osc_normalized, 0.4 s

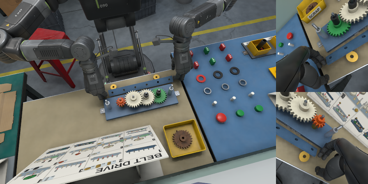R 457 -129 27, -24 0 -97, 97 -4 -24, 24, tips 15 27 124, 24 66 125, 6 67 125, -10 40 66, -21 39 59. L 455 212 29, -25 0 -97, -97 -3 25, 25, tips 15 -26 124, 24 -67 125, 6 -67 125, -10 -40 66, -21 -39 59. Base. Camera 838 -23 673, -45 6 -89, 23 97 -5

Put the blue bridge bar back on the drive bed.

[-0.004, 0.000, -0.019, 0.000, 0.000, 0.000, 0.49, 0.000, 0.000, 0.000, 0.000, 0.000, 0.000, 0.000, 0.000, 0.000, 0.000, 0.000, 0.000, 0.000, 0.000, 0.000, -0.001, 0.001, -0.024, 0.000, 0.000, 0.000, 0.47, 0.000, 0.000, 0.000, 0.000, 0.000, 0.000, 0.000, 0.000, 0.000, 0.000, 0.000, 0.000, 0.000, 0.000, 0.000, 0.000, 0.000, 0.000]
